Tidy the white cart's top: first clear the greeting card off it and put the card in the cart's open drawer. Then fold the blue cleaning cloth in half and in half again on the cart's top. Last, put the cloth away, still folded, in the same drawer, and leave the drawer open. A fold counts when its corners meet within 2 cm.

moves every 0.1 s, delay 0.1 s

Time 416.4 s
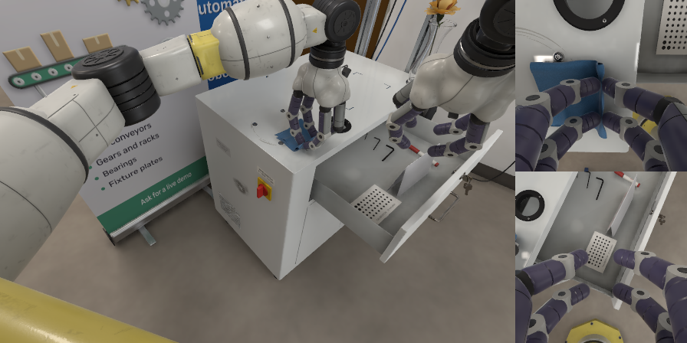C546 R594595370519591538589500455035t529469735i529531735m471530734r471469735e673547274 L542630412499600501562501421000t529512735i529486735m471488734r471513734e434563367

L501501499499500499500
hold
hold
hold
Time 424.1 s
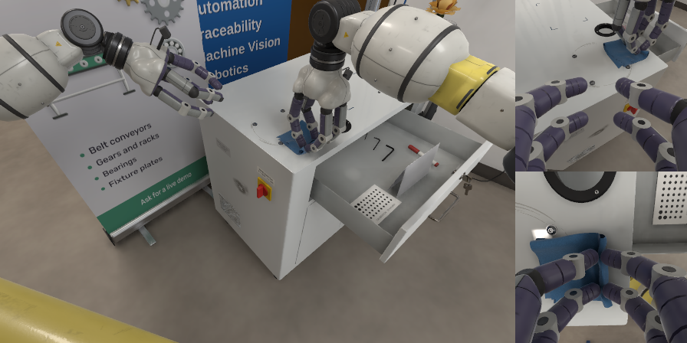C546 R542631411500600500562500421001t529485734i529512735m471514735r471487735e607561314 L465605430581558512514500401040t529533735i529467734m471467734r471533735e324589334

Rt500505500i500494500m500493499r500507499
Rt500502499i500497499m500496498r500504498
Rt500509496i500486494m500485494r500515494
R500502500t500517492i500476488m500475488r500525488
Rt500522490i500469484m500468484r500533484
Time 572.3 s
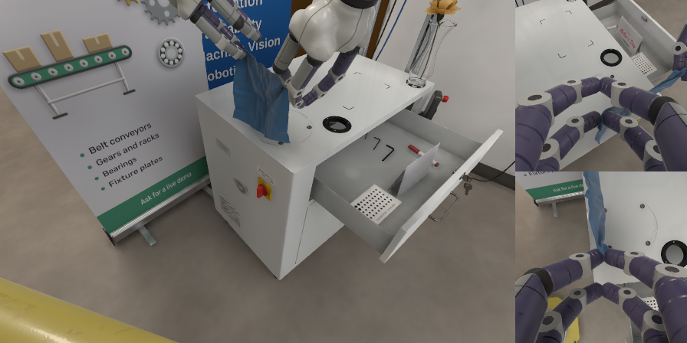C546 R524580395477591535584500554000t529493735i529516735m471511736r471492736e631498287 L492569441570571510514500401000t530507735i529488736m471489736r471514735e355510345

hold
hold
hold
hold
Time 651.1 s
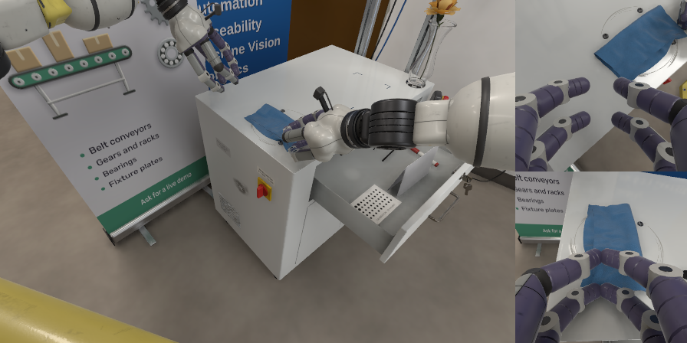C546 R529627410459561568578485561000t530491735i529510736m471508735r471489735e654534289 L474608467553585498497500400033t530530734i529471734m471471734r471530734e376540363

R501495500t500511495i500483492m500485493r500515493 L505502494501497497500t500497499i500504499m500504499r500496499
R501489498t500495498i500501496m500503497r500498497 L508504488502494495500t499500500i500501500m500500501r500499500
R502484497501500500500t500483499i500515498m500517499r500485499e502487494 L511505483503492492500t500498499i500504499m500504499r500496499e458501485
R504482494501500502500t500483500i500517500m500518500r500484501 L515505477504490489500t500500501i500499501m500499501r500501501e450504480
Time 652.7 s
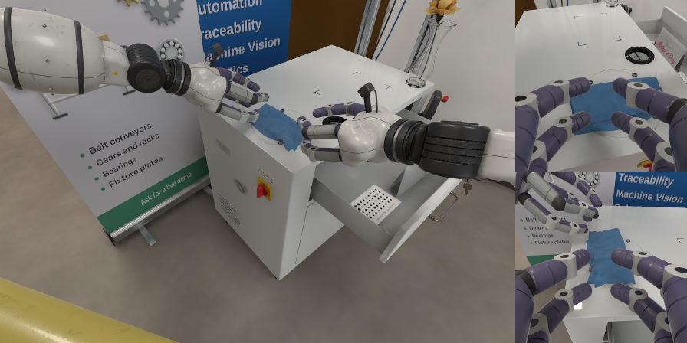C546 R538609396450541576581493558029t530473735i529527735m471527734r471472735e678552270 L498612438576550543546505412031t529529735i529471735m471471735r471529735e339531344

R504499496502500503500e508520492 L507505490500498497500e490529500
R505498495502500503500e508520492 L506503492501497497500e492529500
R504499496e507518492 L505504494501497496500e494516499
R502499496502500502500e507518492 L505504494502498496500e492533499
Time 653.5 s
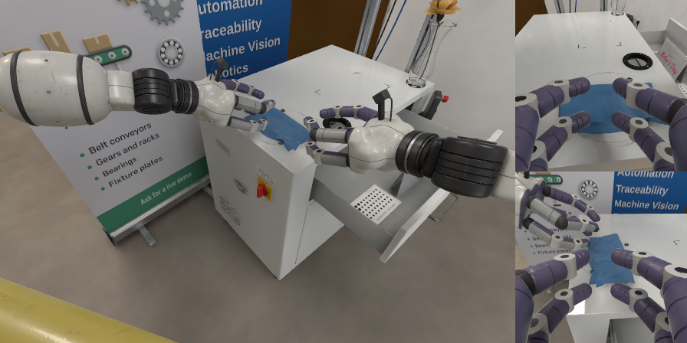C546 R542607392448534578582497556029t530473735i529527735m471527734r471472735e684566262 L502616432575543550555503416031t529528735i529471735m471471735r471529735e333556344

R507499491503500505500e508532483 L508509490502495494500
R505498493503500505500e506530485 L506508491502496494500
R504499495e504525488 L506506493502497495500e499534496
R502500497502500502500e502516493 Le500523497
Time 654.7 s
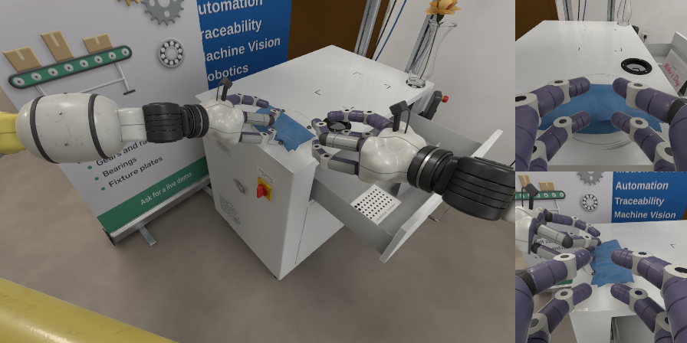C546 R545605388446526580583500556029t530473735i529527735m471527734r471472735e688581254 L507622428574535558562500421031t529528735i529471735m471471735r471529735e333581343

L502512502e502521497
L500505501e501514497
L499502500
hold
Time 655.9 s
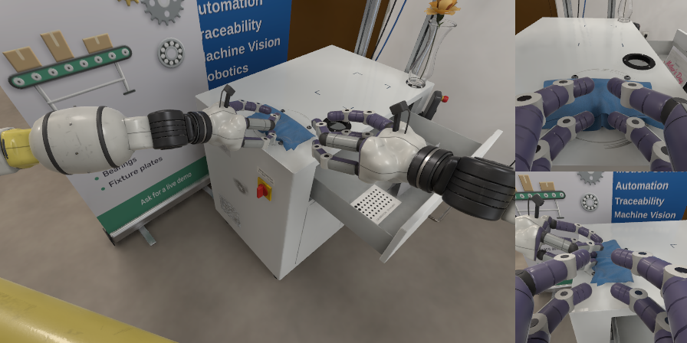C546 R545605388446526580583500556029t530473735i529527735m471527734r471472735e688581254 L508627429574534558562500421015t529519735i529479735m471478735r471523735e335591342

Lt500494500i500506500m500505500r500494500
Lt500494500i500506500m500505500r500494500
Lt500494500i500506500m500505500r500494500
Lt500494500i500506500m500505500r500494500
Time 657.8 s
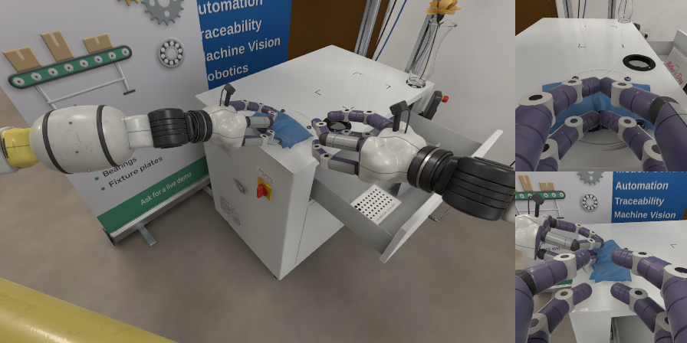C546 R545605388446526580583500556029t530473735i529527735m471527734r471472735e688581254 L509626430574534558562500421000t529507736i529488736m471487736r471512736e335592342

L508473510
L509470511
L509469512
L509467512e510479511
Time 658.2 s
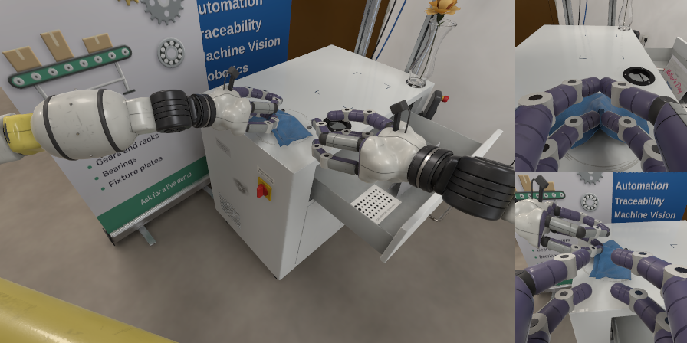C546 R545605388446526580583500556029t530473735i529527735m471527734r471472735e688581254 L512615434574534558562500421000t529507736i529488736m471487736r471512736e338586346

L508466510e509477510
L505463508e505478507
L502462506e503479505
L499460505e500476503
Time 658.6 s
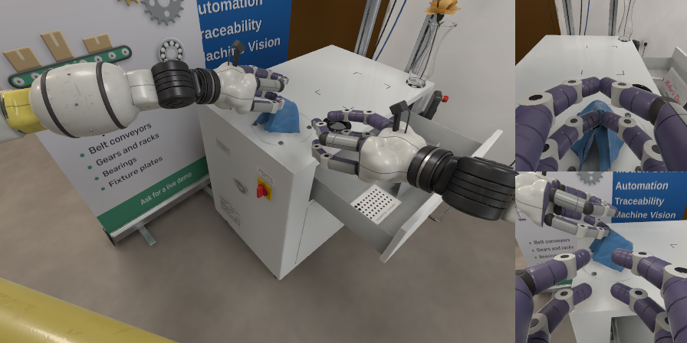C546 R544605388446526580583500556029t530473735i529527735m471527734r471472735e688581254 L515601438574534558562500421000t529507736i529488736m471487736r471512736e342578350

L498457504e499474502
L497456503e499476501
L496457502e500477501
L496457503e500477501
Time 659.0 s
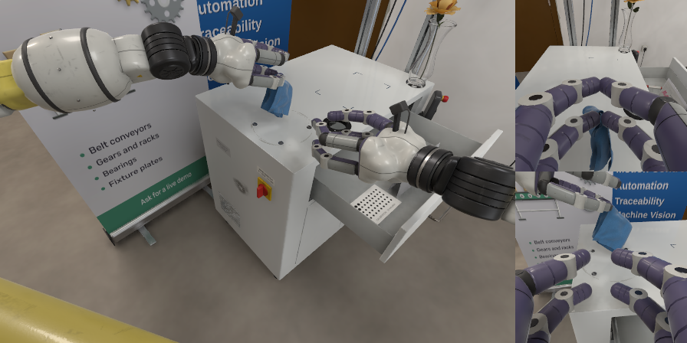C546 R545606388446526580583500556029t530473735i529527735m471527734r471472735e688582254 L514583440574534558562500421000t529507736i529488736m471487736r471512736e342568351

L497465502e500481500
L498468502e500486500
L498479501e501489500
L499488501
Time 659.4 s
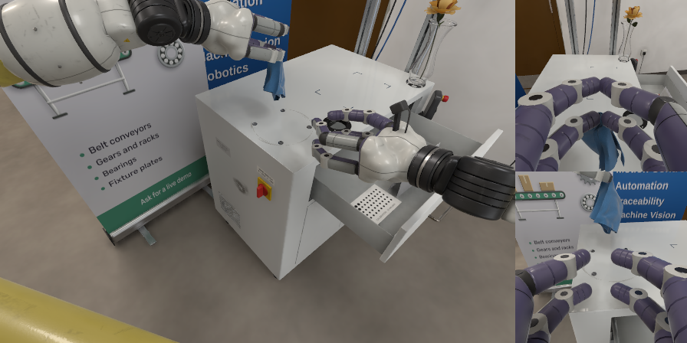C546 R545605388446526580583500556029t530473735i529527735m471527734r471472735e688581254 L513567441574535558562500421000t529507736i529488736m471487736r471512736e342559351

L500496501
hold
hold
hold
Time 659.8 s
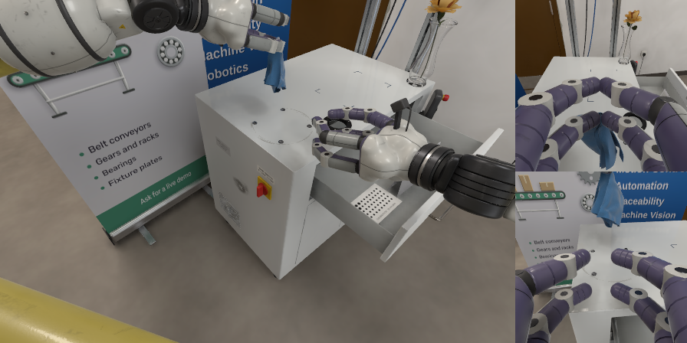C546 R544604388446526580583500556029t530473735i529527735m471527734r471472735e688580254 L513562441574535558562500421000t529507736i529488736m471487736r471512736e343556351

hold
hold
hold
hold
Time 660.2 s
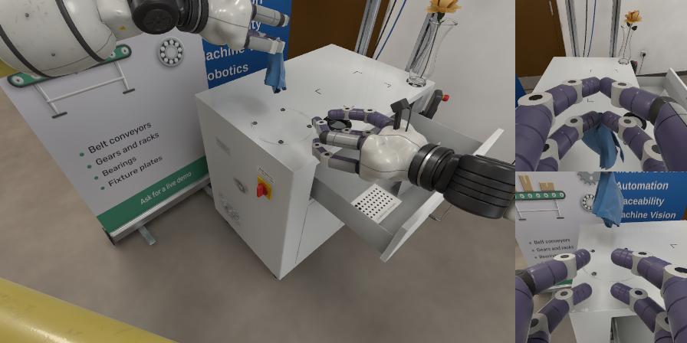C546 R545604388446526580583500556029t530473735i529527735m471527734r471472735e688580254 L513562441574534558562500421000t529507736i529488736m471487736r471512736e343556351

hold
hold
hold
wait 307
R499500502t500505500i500495500m500496500r500505500 L500500500500499500500
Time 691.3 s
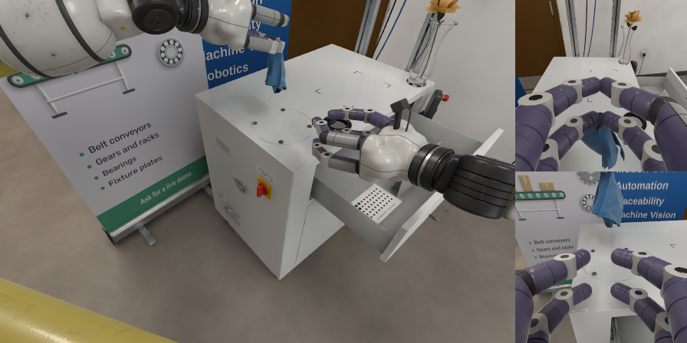C546 R545604388446526580583500556029t530473735i529527735m471527734r471472735e688580254 L513562441574534558562500421000t529507736i529488736m471487736r471512736e343556351

R498500504501500500500t500504499i500494498m500495499r500506498e497510502 L500499500500497500500
R496500508502500501500t500503500i500496500m500496500r500504500e495518503 L500500500500494500500
R495500510502500502500t500504499i500494498m500494498r500506498e491524505 L501499499500492500500
R493499514503500502500t500499500i500501500m500501500r500499500e489530506 L500499500500489500500
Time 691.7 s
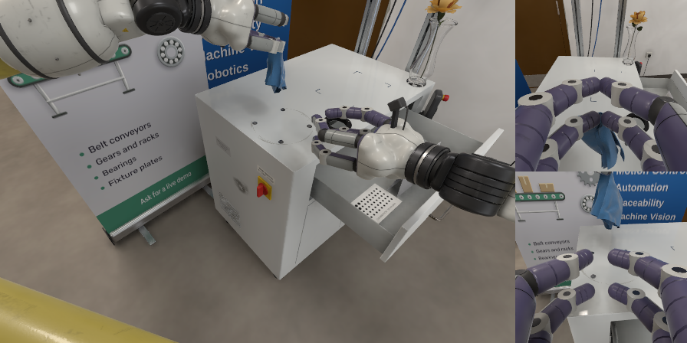C546 R543604390445524580583500556020t530477734i529522734m471523734r471477734e687583255 L512562441570534562566500425000t529507736i529488736m471487736r471512736e343556351

R492499516504501503500t500504499i500495499m500495499r500505499e487535506 L500499500500487500500
R492499517504501503500t500499500i500502501m500502501r500498501e485537506 L500499500501487501500
R492499517505501503500t500499501i500502501e483542504 L501499499501487501500
R492499516505501503500t500498501e482542503 L501499500500486500500
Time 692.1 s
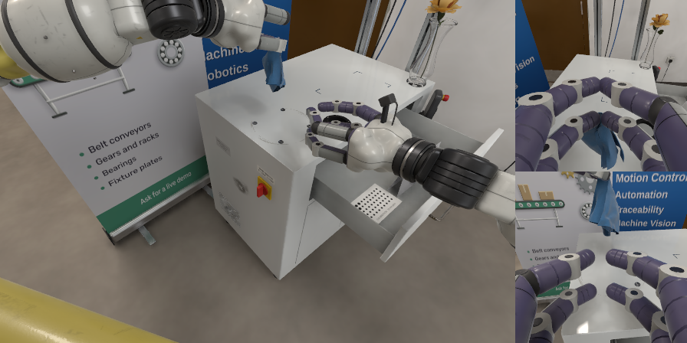C546 R540603397445519581583500556016t530479734i529520734m471521734r471479734e681595258 L512561441559534573578500438000t529507736i529488736m471487736r471512736e349557354

R493500517505501503500m500501501e480542503 L501499500500486500500
R492500517505501503500e478542503 L501499500500486501500
R492500517505501503500e476542503 L501499500500486501500
R492499517505501503500e475540503 L501498501500487501500
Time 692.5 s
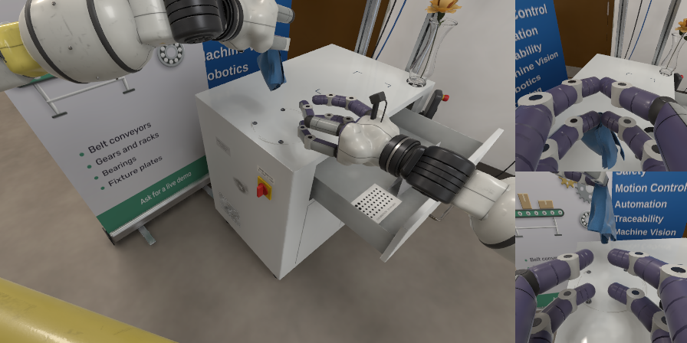C546 R536602405444513582583500557019t530477735i529522734m471523735r471478734e674609261 L511561442543534583589500454000t529507736i529488736m471487736r471512735e358556359

R492500517504501503500e474539502 L500499501500486501500
R492500517504502503500e472539502 L500499501500486500500
R493499516505502503500e471537502 L502499500500486500500
R492499516505501503500e470536502 L501499500500486501500
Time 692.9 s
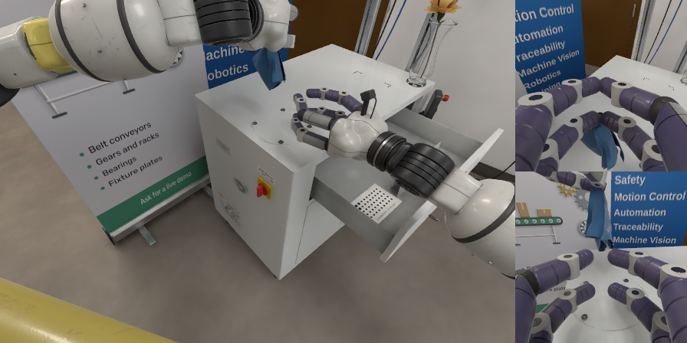C546 R533602412444507583583500556019t530477735i529522734m471523735r471478734e664622263 L510560442527534590596499471000t529507736i529488736m471487736r471512735e370554363

R492500517504501503500e469534502 L501499501500486501500
R491500517504502503500e468532502 L501500501500486501500
R491499517504502503500e468530502 L501499501500486501500e536483506
R491499517505501503500e467529502 L502499500500486501500e536473503
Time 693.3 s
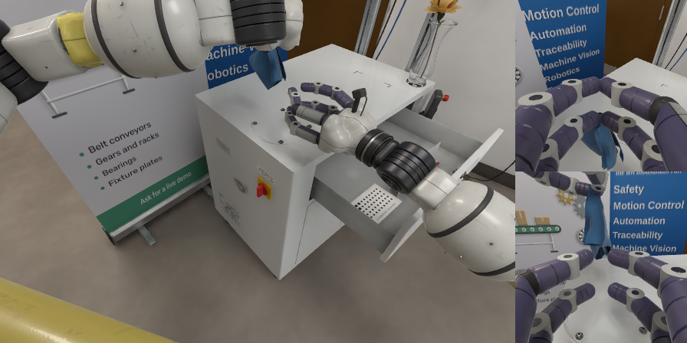C546 R530601420444500583583500556019t530477735i529522734m471523735r471478734e654633265 L510560443510534593599499490000t529507736i529488736m471487736r471512735e384552367

R492500516504501503500e468526502 L501498500500486501500e535469501
R493500515504502503500e471522502 L501498500500487501500e532474500
R494499512503502502500e476517502 L500499501499490501500e526481500
R495499509502501501500e480514501 L500499501499493500500e519484499
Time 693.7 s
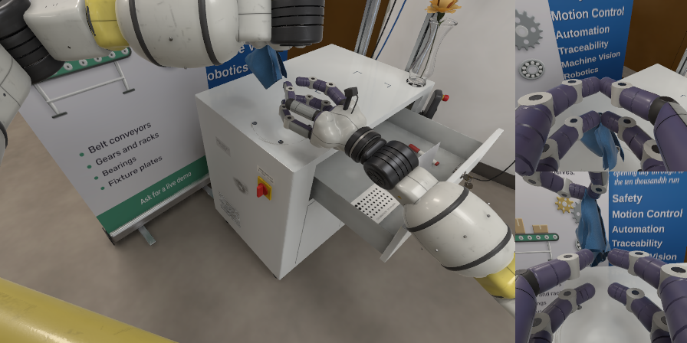C546 R527601427445494583583500555019t530477735i529522734m471523735r471478734e643641268 L509559443492534594600500508000t529507736i529488736m471487736r471511735e397541367

R497499505501501501500e485512500 L500499500499495500500e512486498
R498501502501501501500
hold
L499500501500500500500
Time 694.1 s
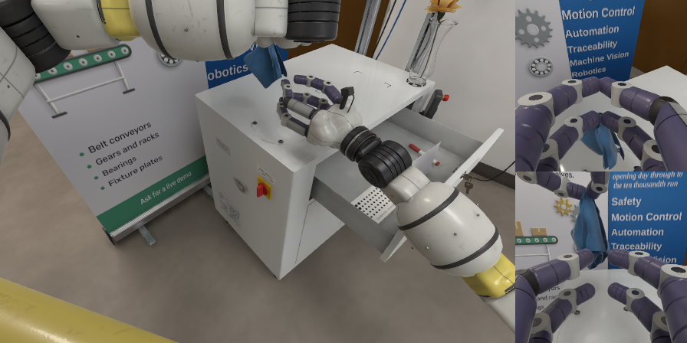C546 R526600429445491583584500555019t530477735i529522734m471523735r471478734e638644268 L509559443487534593599500514000t529507736i529488736m471487736r471511735e402536367

hold
hold
hold
hold
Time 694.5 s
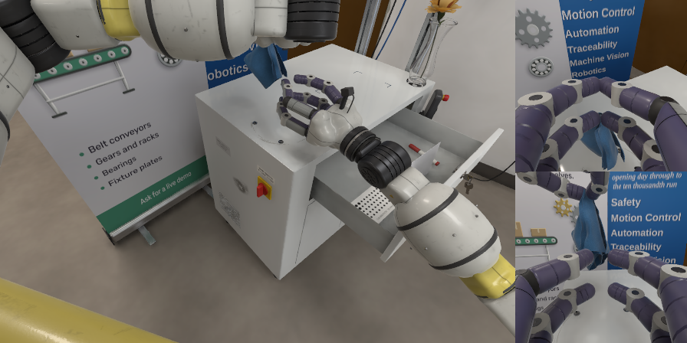C546 R526600429446491583584500555019t530477735i529522734m471523735r471478734e637645268 L509559443487534593599500514000t529507736i529488736m471487736r471511735e402536367

R500500500
hold
hold
hold
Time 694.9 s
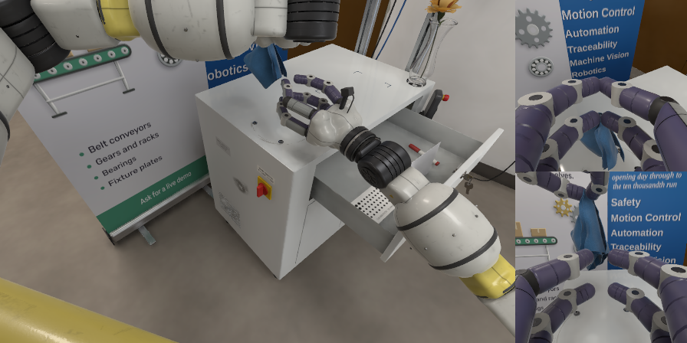C546 R526600429446491583584500555019t530477735i529522734m471523735r471478734e637645268 L509559443487534593599500514000t529507736i529488736m471487736r471511735e402536367

hold
hold
hold
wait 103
R499500503500498500500
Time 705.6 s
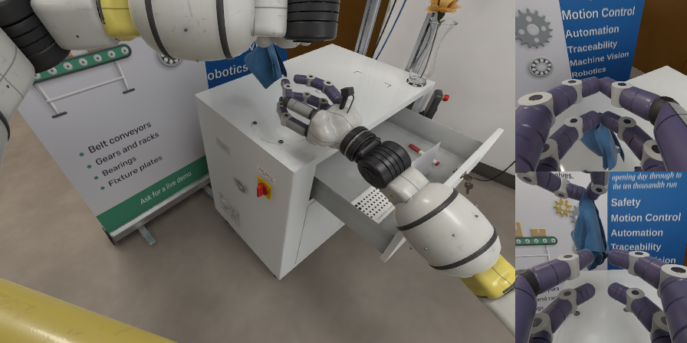C546 R526600429446491583584500555019t530477735i529522734m471523735r471478734e637645268 L509559443487534593599500514000t529507736i529488736m471487736r471511735e402536367

R499500507500495500500e515477510
R500499511500493500500e524462516
R500499514500492500500e532445523
R500500514499492499500e530441524
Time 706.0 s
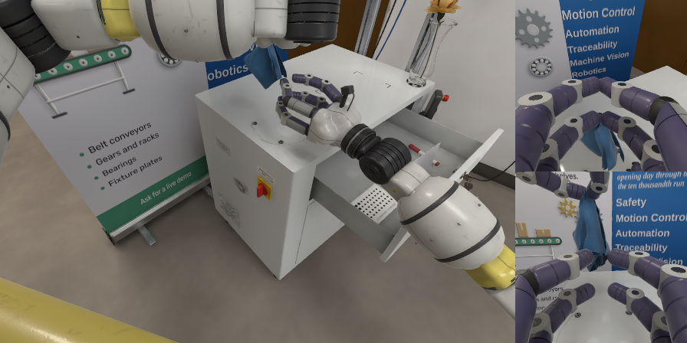C546 R525600431441491580580500559019t530477735i529522734m471523735r471478734e642638272 L509559443487534593599500514000t529507736i529488736m471487736r471511735e402536367

R500500513499494499500e522448521
R498499511e513460517
R496499509e503477512
R495499507e498489508 L500500500
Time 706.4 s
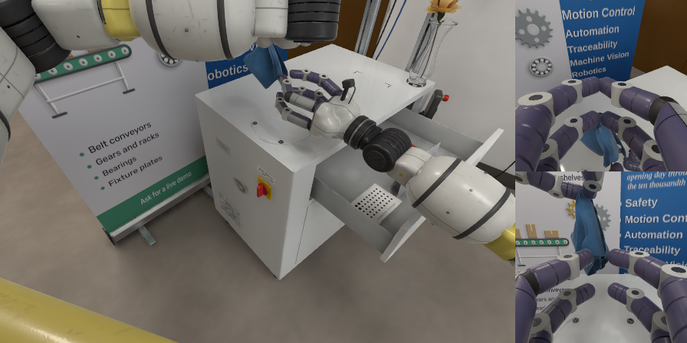C546 R523600437435490575576500566019t530477734i529523734m471523735r471478734e649619280 L509559443487534593599500514000t529507736i529488736m471487736r471511735e402536367

R496500505e498493506
R498500503e498497503
Re499499501
hold
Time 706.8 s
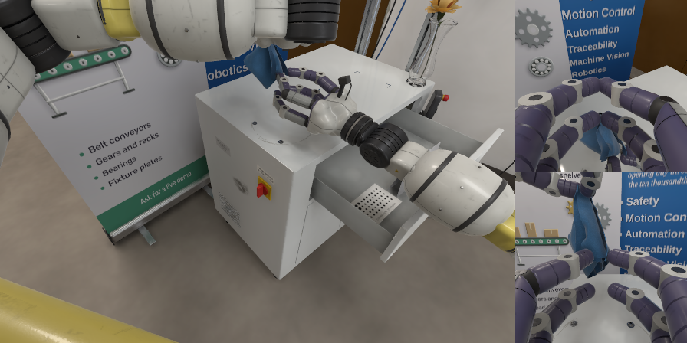C546 R522600439435491575575500566019t530477734i529523734m471523735r471478734e648616282 L509559443487534593599500514000t529507736i529488736m471487736r471511735e402536367

hold
hold
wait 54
R499500502t500505500i500496500m500495500r500504500
R499500504
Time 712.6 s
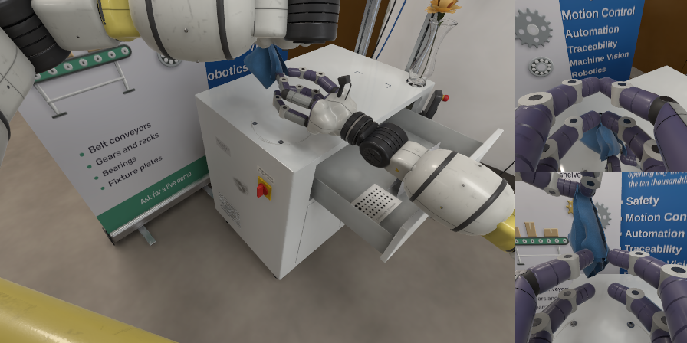C546 R522600439435491575575500566019t530477735i529522734m471523735r471478734e648616282 L509559443487534593599500514000t529507736i529488736m471487736r471511735e402536367

R499500504t500505500i500496500m500495500r500504500
R500500503t500505500i500496500m500494500r500504500
Rt500505500i500496500r500504500
Rt500505500i500495500m500494500r500504500
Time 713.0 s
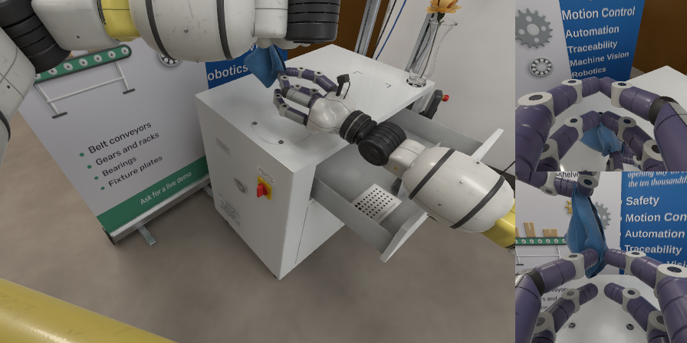C546 R522600441435491575575500566006t530485735i529517734m471515735r471483734e648615284 L509559443487534593599500514000t529507736i529488736m471487736r471511735e402536367

Rt500505500i500495500m500494500r500504500
Rt500505500i500495500m500494500r500504500
Rt500505500i500495500m500494500r500504501
Rt500506499i500493499r500505500
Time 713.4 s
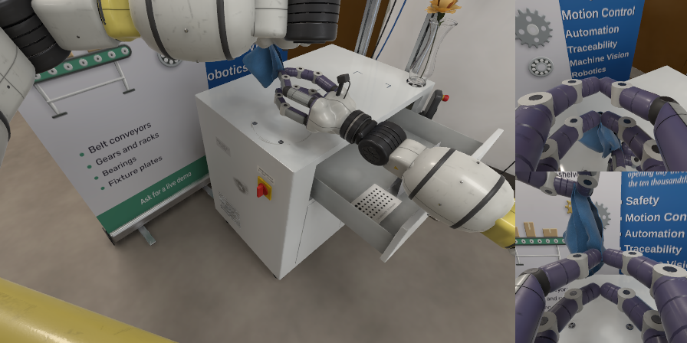C546 R522600441435491575575500566000t530489735i529514735m471510735r471486735e648615284 L509559443487534593599500514000t529507736i529488736m471487736r471511735e402536367

Rt500502499i500498499r500507499
Rr500508498
Rt500507497i500491497m500491496r500507497
Rt500512495i500483493m500483492r500514493
Rt500517492i500476489m500476488r500522489
Rt500518492i500476489m500476488r500523489
hold
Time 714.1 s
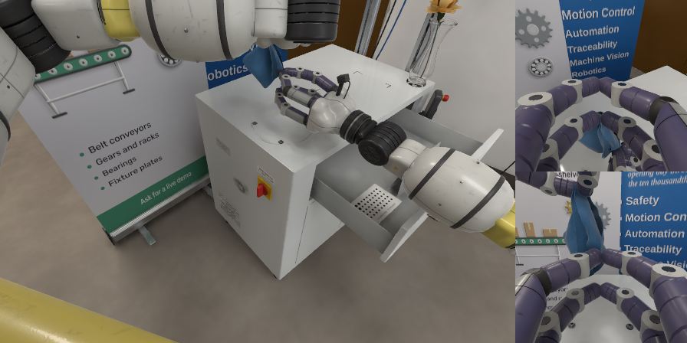C546 R522600441435491575575500566000t530490735i529513735m471508736r471489735e648615284 L509559443487534593599500514000t529507736i529488736m471487736r471511735e402536367

hold
hold
L500500500
hold
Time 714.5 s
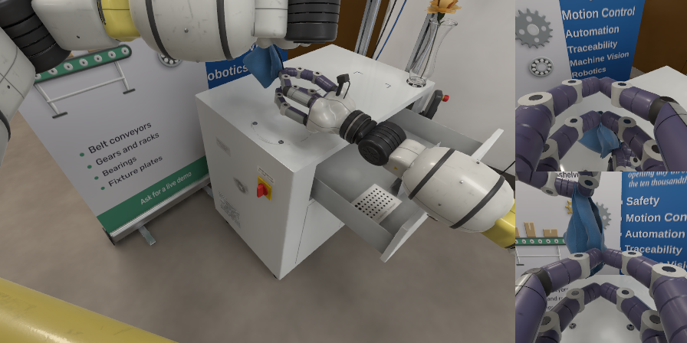C546 R522600441435491575575500566000t530491735i529514735m471508736r471489735e648615284 L509559443487534593599500514000t529507736i529488736m471487736r471511735e402536367

hold
hold
hold
hold
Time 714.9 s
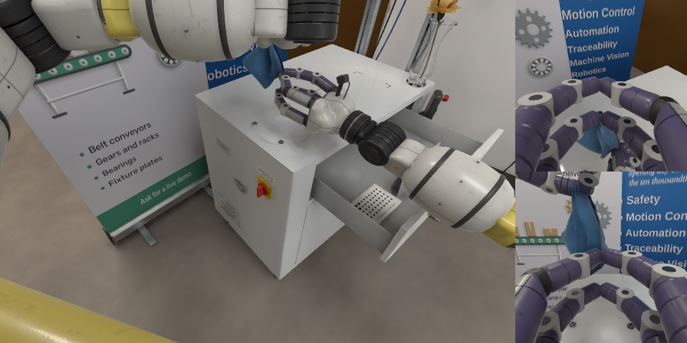C546 R522600441434491575575500566000t530491735i529514735m471508736r471489735e648614284 L509559443487534593599500514000t529507736i529488736m471487736r471511735e402536367

hold
hold
hold
hold
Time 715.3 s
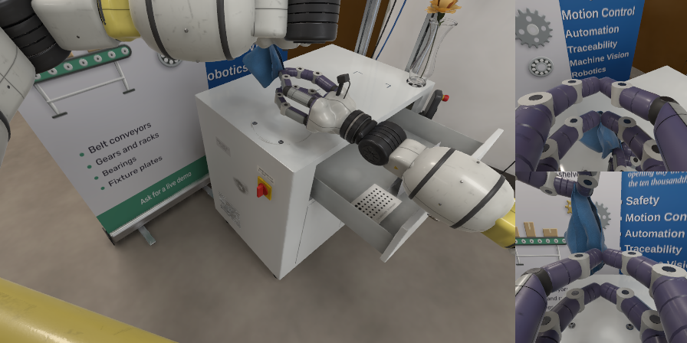C546 R522600441435491575575500566000t530491735i529514735m471508736r471489735e648614284 L509559443487534593599500514000t529507736i529488736m471487736r471511735e402536367

hold
hold
hold
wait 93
R500499500 L500500500500502500500e495494498
